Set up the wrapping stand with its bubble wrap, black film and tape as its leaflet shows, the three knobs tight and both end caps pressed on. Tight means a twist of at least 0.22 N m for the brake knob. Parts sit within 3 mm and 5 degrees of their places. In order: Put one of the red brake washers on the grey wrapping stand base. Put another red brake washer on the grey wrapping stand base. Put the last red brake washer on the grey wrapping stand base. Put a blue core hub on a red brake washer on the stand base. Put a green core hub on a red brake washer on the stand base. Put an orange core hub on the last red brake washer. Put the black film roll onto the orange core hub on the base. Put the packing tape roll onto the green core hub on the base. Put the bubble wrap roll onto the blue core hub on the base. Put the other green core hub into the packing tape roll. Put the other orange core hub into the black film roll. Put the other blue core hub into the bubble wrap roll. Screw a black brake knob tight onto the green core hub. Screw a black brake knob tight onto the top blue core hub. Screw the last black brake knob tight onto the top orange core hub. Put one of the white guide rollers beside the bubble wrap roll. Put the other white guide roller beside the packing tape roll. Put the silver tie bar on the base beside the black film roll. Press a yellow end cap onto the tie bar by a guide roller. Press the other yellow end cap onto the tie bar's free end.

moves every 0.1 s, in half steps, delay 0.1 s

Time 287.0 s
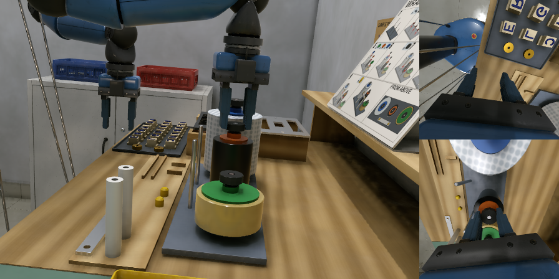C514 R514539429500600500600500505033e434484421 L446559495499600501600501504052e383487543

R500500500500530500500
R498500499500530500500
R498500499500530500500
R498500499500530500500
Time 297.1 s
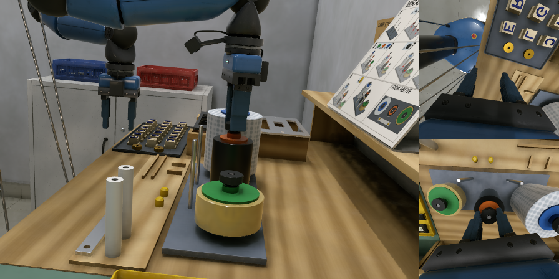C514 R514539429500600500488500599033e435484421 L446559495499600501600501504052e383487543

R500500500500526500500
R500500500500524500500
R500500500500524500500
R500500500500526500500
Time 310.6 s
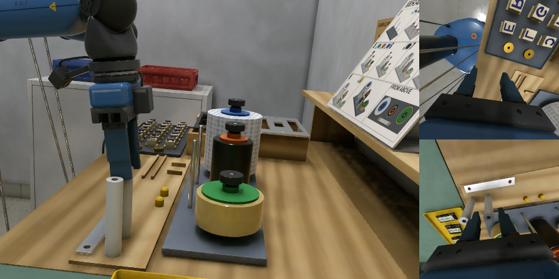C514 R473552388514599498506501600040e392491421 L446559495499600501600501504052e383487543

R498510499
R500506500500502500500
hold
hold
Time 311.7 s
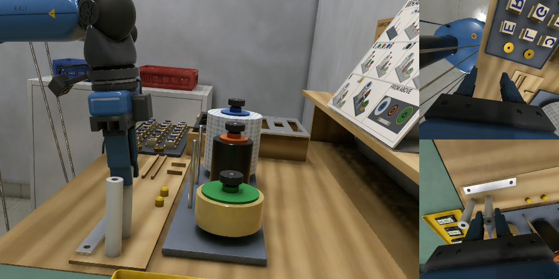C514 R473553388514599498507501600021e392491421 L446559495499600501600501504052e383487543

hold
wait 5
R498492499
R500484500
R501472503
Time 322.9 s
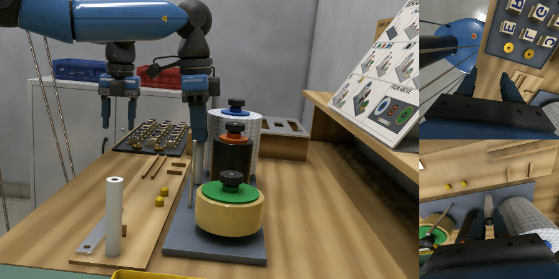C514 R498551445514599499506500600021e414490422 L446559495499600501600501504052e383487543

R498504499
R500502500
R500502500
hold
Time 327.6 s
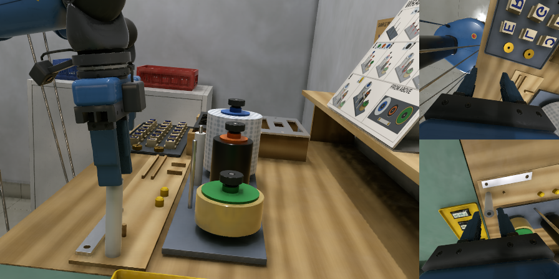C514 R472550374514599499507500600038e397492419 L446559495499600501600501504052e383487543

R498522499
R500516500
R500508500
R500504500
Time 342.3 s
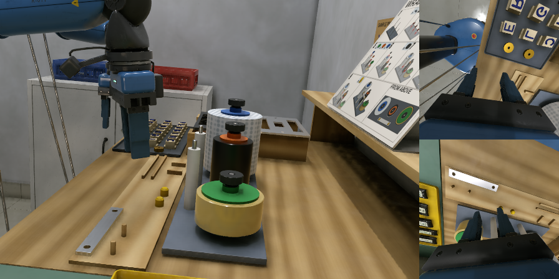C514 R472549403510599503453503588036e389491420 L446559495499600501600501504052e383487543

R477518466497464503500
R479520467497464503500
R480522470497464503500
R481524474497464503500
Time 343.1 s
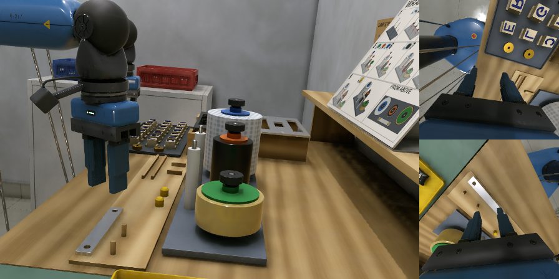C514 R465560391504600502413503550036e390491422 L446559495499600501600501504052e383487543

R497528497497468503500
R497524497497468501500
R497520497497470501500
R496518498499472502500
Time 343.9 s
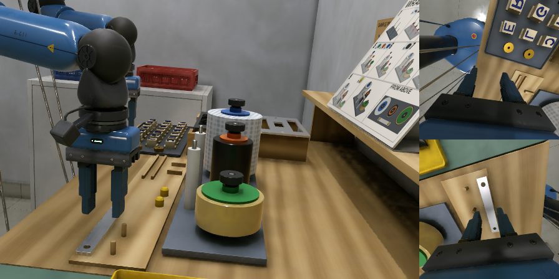C514 R464569390501600500400501509036e392491421 L446559495499600501600501504052e383487543

hold
R500500500
hold
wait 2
R500504500
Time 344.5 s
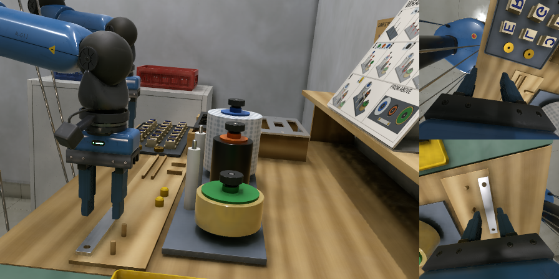C514 R464569390500600500400500507036e392491421 L446559495499600501600501504052e383487543

R499510502
R500516500
R500520500
R498520499
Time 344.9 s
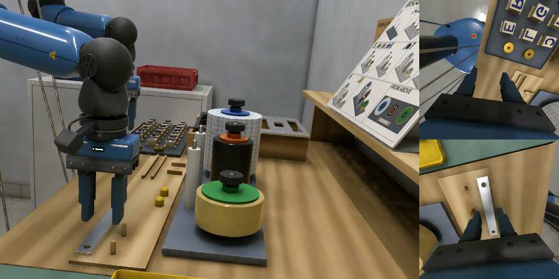C514 R464572390500600500400500507036e393491420 L446559495499600501600501504052e383487543

R498518499
R500512500
R499508502
R499504502
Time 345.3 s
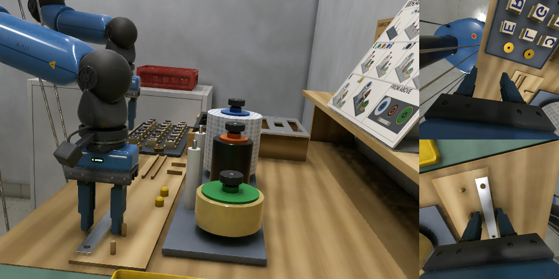C514 R463575390500600500400500507036e394491420 L446559495499600501600501504052e383487543

hold
hold
R500500500500500500464
hold
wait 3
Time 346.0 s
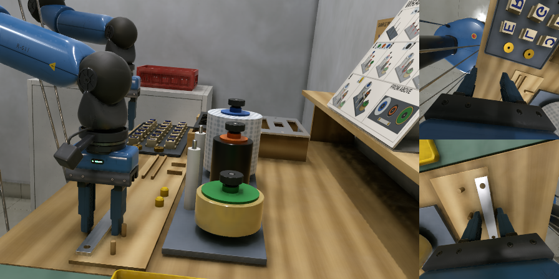C514 R463576391500600500400500507027e394491420 L446559495499600501600501504052e383487543

hold
hold
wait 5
R500490500
R500478500
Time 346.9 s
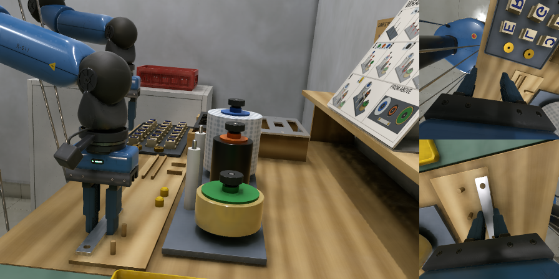C514 R463575391500600500400500507021e393491420 L446559495499600501600501504052e383487543

R501464503
R502454505
R506444511
R510436517
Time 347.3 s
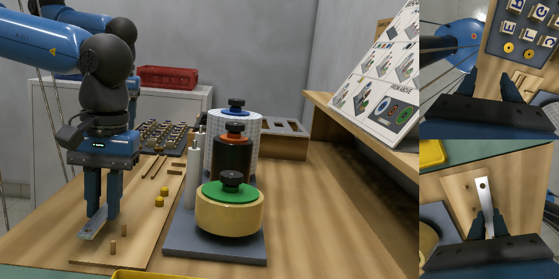C514 R464567391501600500400501508021e391491421 L446559495499600501600501504052e383487543

R514430523
R517430531
R522432540
R528436547
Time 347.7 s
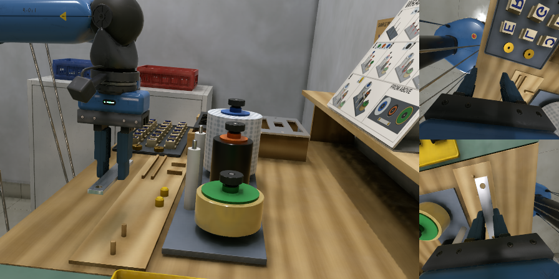C514 R467551398500600500400500508021e391491420 L446559495499600501600501504052e383487543

R532444553
R536450557
R545462558
R548476555
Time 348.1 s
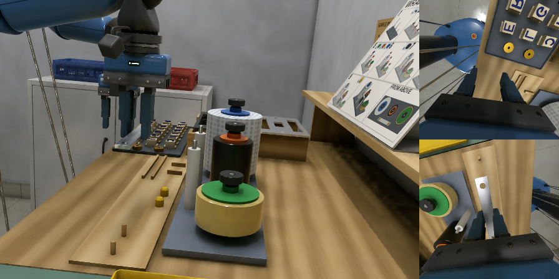C514 R476538411500600500400500507021e397492418 L446559495499600501600501504052e383487543

R550490552
R549498549500498500500
R545502543
R542502538
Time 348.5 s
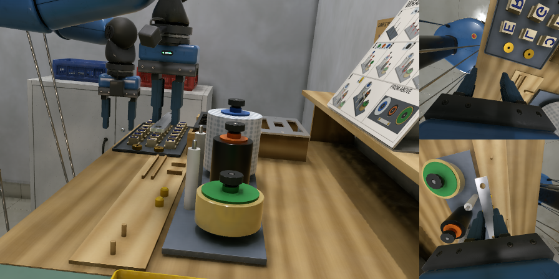C514 R486537421500600499400500507021e408491418 L446559495499600501600501504052e383487543

R539502532
R535502526
R529504519
R524502515
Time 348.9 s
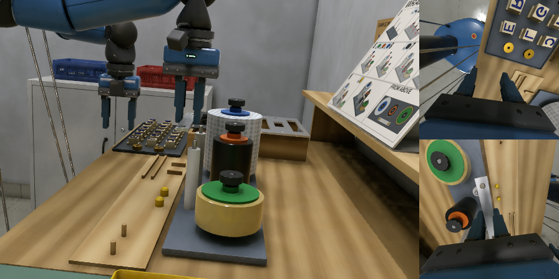C514 R494538428500600500400500507021e416490420 L446559495499600501600501504052e383487543

R517502512
R509502508
R503504503
R500510500
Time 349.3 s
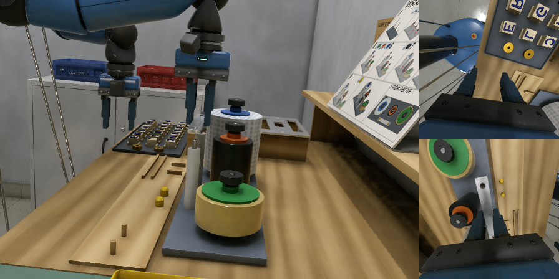C514 R497539430500600500400500507021e419489420 L446559495499600501600501504052e383487543

R498514499
R500512500
hold
hold
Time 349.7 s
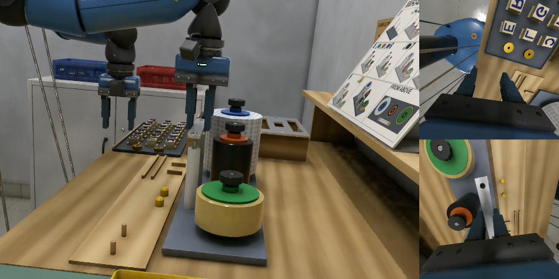C514 R497542430500600500400500507021e418489420 L446559495499600501600501504052e383487543

hold
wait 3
R498500499500498500500
R498502499
R500504500
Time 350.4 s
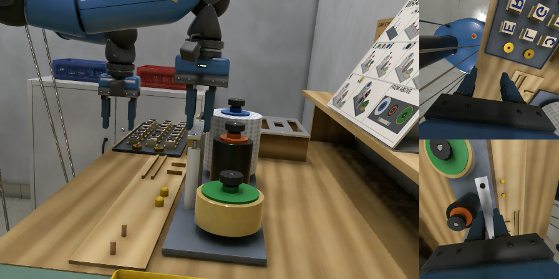C514 R497542430500600500400500506021e418490420 L446559495499600501600501504052e383487543

R500504500
R500504500
R500506500
R500506500
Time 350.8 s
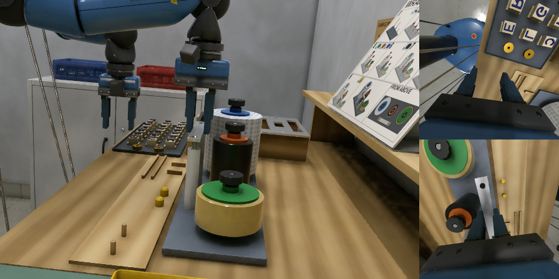C514 R497543430500600500400500506021e418490420 L446559495499600501600501504052e383487543

R498506499
R498506499
R499508502
R499508502
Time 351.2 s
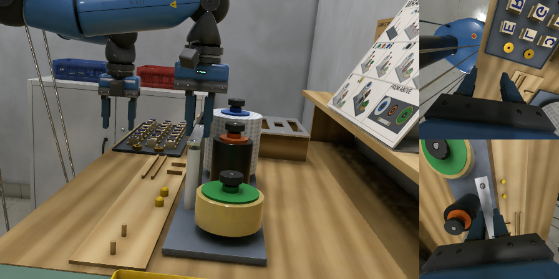C514 R497545430500600500400500506021e418490420 L446559495499600501600501504052e383487543

R500506500
R500504500
R500502500
R500502500
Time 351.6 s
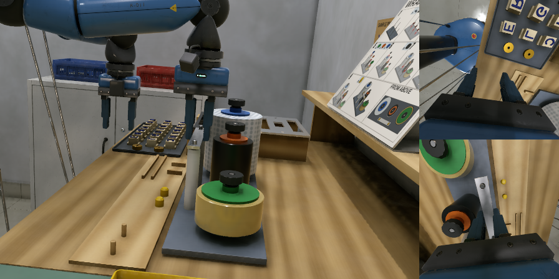C514 R497546430500600500400500506021e418490420 L446559495499600501600501504052e383487543

R501502498
R500502500
R498502499
hold
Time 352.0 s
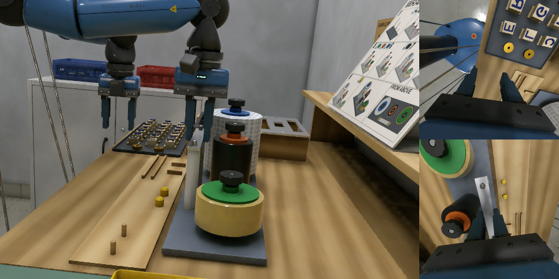C514 R497546430500600500400500506021e418490420 L446559495499600501600501504052e383487543

hold
R500502500500500500514
R500502500500500500509
hold
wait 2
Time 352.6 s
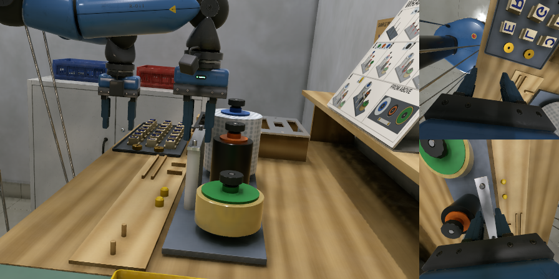C514 R497547430500600500400500506030e418490420 L446559495499600501600501504052e383487543

hold
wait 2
R500496500
R500492500
R500488500
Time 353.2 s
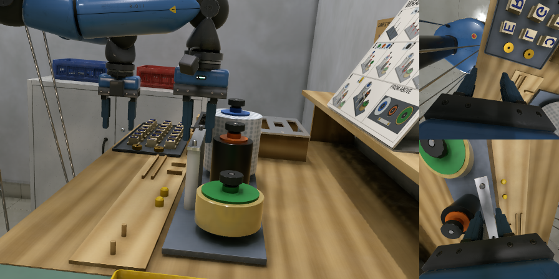C514 R497546430500600500400500506030e418490420 L446559495499600501600501504052e383487543

R500484500
R498482499500502500500
R496478500500506500500
R491476501501512498500
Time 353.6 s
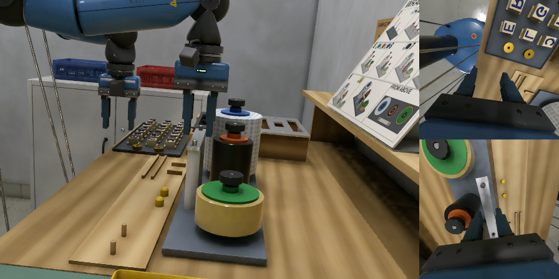C514 R497543430501600500400500507030e418490420 L446559495499600501600501504052e383487543

R487476501501518498500
R480480502503524499500
R474484504503526497500
R468492504502528496500
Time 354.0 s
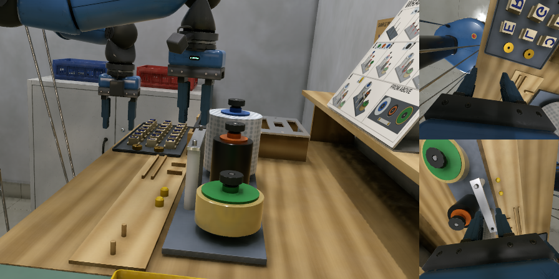C514 R493538430502600502403502523030e413491420 L446559495499600501600501504052e383487543

R464502502501528498500
R464512502503530499500
R469518502503532497500
R476526500503534497500
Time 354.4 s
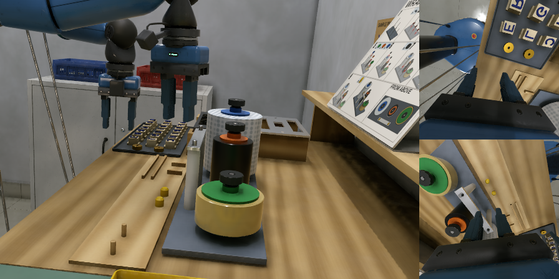C514 R486539431505600502410503544030e404491419 L446559495499600501600501504052e383487543

R482532501503534497500
R487534501503534497500
R491534501503534497500
R493536501503536497500
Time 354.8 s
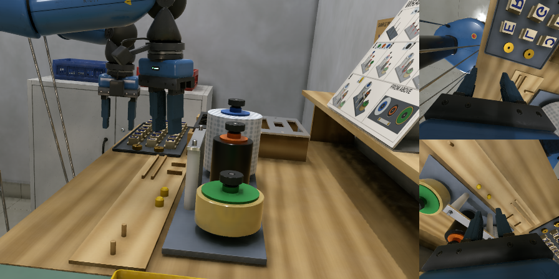C514 R482546431508600503425504566030e398492418 L446559495499600501600501504052e383487543

R497534503502536496500
R499532502502534496500
R500532500503534497500
R503532499503534497500
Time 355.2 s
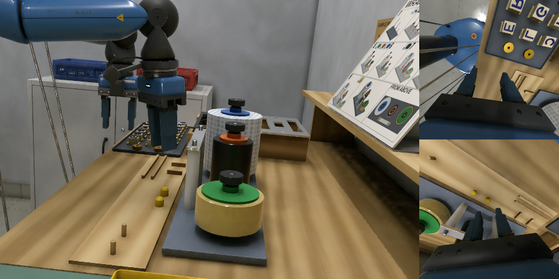C514 R481554431511599502446504584030e396492417 L446559495499600501600501504052e383487543

R505530498503534497500
R504526500503534497500
R503526499502532496500
R503524499502530496500
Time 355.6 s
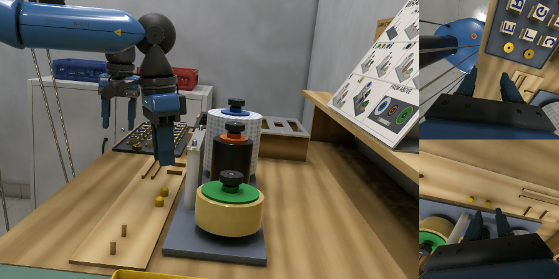C514 R482561431514599501473503596030e396492417 L446559495499600501600501504052e383487543

R502522501503530497500
R502518501503528497500
R501516498502526496500
R501514498501524498500
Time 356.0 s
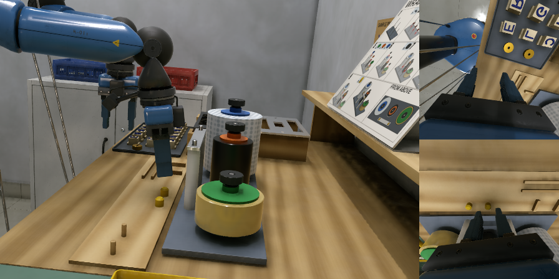C514 R483565431516599500493501600030e396492417 L446559495499600501600501504052e383487543

R500512500501520498500
R502510501501512498500
R500508500501506498500
R502504501
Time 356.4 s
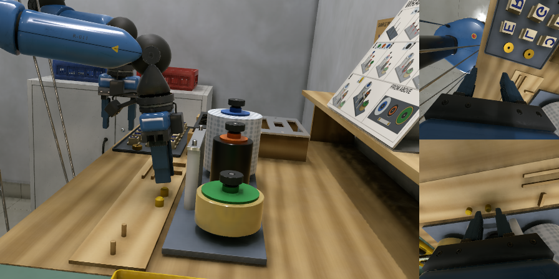C514 R483568431517598498506501600030e397492417 L446559495499600501600501504052e383487543

R500504500
R500502500
hold
hold
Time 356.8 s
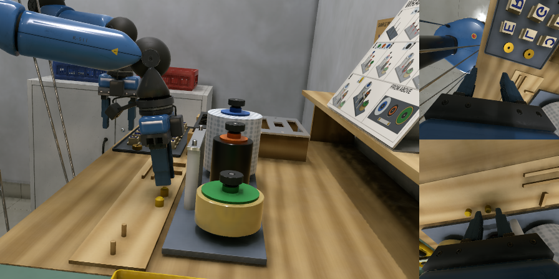C514 R483569431518598498506501600030e397492417 L446559495499600501600501504052e383487543

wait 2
R500504500
R500510500
R501516498
R499520497
R501518498501500503500
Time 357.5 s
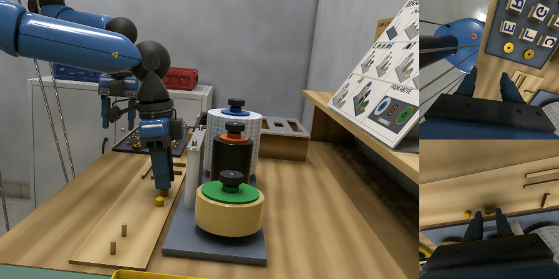C514 R483571431518598498506501600030e398492418 L446559495499600501600501504052e383487543

R501514498
R501510498
R500506500
R500502500
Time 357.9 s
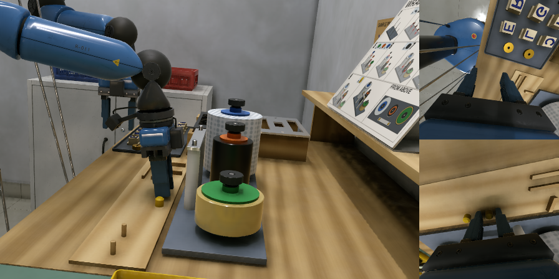C514 R483575431517599499506500600030e399492418 L446559495499600501600501504052e383487543

hold
hold
R500500500500500500470
hold
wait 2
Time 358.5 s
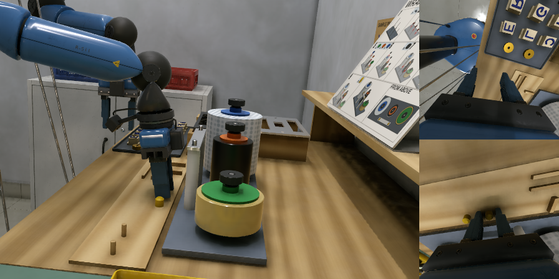C514 R483575431517599499506500600025e399492418 L446559495499600501600501504052e383487543

hold
hold
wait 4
R500494500
R500486500
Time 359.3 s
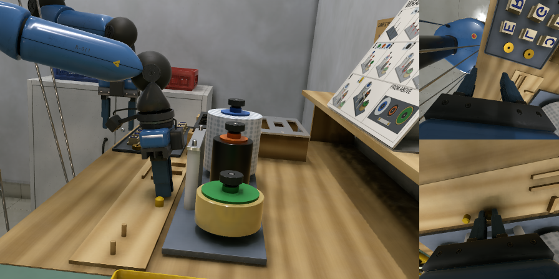C514 R483574431517599499506500600015e399492418 L446559495499600501600501504052e383487543

R498478499
R497470501
R497462501
R499456502
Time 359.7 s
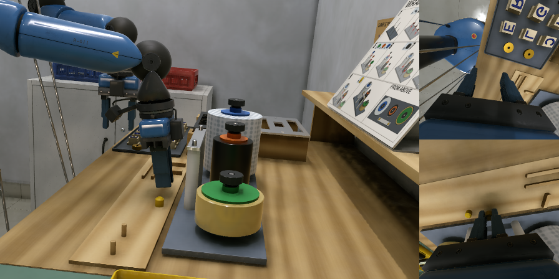C514 R483566431517599499506500600015e397492418 L446559495499600501600501504052e383487543

R498450504
R499448506
R501448507
R502446510
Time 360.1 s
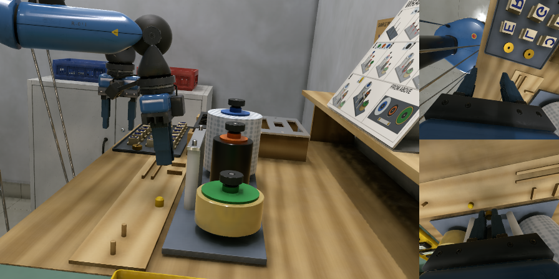C514 R483556432517599499506500600015e395491417 L446559495499600501600501504052e383487543

R501444513500502500500
R500444515
R503446519
R507448520
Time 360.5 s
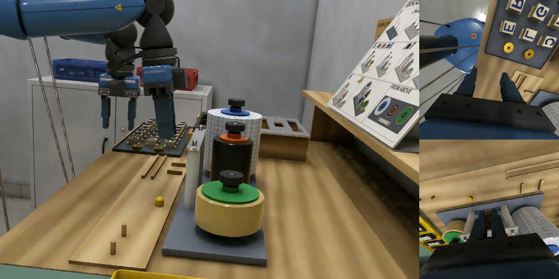C514 R483544435517599499507500600015e396491417 L446559495499600501600501504052e383487543

R514454523
R520460524
R526472524
R531486524
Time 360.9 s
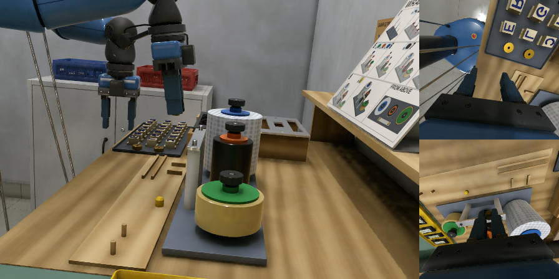C514 R487535441517599499507500600015e402491419 L446559495499600501600501504052e383487543

R532496522
R531502518
R529504513
R525504507
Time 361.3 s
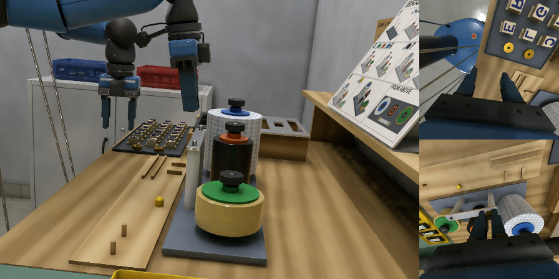C514 R494535445517599498507500600015e410491421 L446559495499600501600501504052e383487543

R520504504
R516506503
R511504500
R507504499
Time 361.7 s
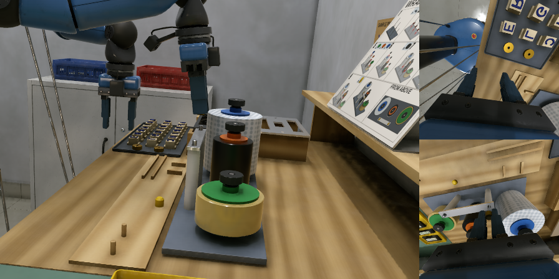C514 R498536445517599499507500600015e413490422 L446559495499600501600501504052e383487543

R503506499
R500508500
R500508500
R500508500
